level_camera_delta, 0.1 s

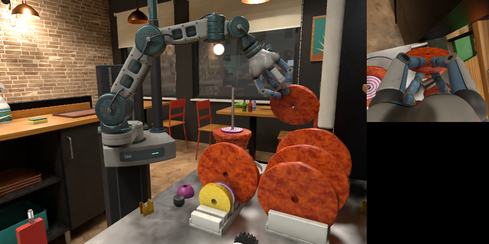R 342 58 850, 61 79 -1, 0 -1 -100, 20, tips 0 -19 155, 19 0 156, 0 20 156, -20 0 156. Base. Camera 382, 0 19 98, 100 3 0

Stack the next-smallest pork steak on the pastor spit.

R450456507527502476485t500527483i460500469m500459468r542500468 B500500500
